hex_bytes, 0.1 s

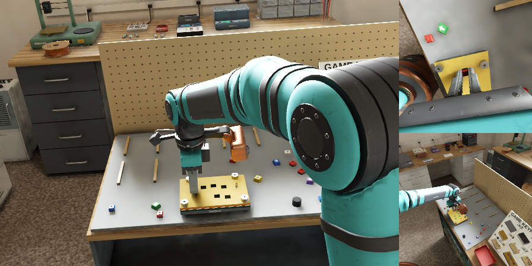R -54 623 848, 0 100 1, -4 -1 100, 15. Base. Camera 1412, -3 49 87, 100 6 0

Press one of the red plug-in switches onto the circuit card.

800800800800800800EA5800800800
